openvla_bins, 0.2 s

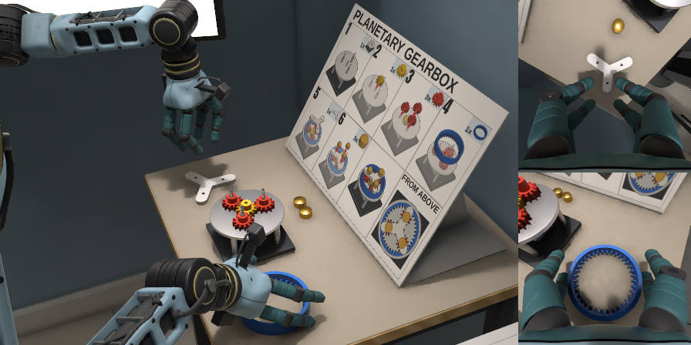R 26 171 1001, 53 16 83, 76 35 -55, 109, tips 19 -62 131, 19 63 131, -19 63 131, -19 -63 131. L -108 -57 1217, 13 82 56, -58 52 -63, 27, tips 19 21 131, 19 -22 131, -19 -22 131, -19 22 131. Base. Camera 763, -7 -80 -59

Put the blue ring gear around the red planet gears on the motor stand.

128 128 128 128 128 128 226 128 132 129 128 123 129 128 126 129 128 130 129 128 128 128 128 128 128 61 128 128 128 128 128 128 128 128 128 128 128 128 128 128 128
